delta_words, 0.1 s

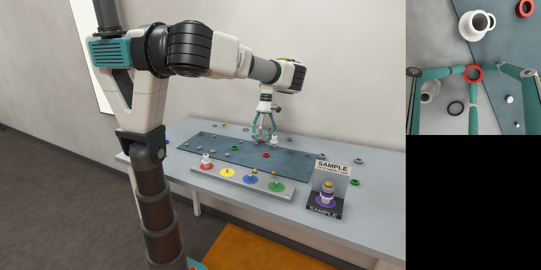R 258 546 1053, -14 96 -23, -98 -16 -9, 31, tips 0 -23 198, 19 11 198, -18 10 198. Base. Camera 561, -3 42 91, 100 8 0

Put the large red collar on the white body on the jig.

R left 1 down 1 tipaway 0 close 16t500525492i468481486m532482486 B500500500
